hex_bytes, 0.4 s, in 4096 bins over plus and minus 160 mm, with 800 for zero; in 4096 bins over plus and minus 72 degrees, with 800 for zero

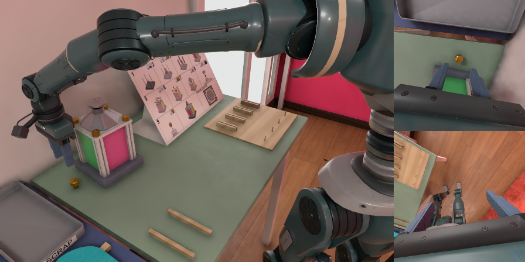R 580 198 910, 0 100 0, 99 0 15, 110. L -356 507 636, 1 100 0, -77 0 64, 46. Base. Camera 614, 0 55 83, 100 0 0

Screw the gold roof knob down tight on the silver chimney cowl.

8008008008008008000008027FE850800800800949800800800
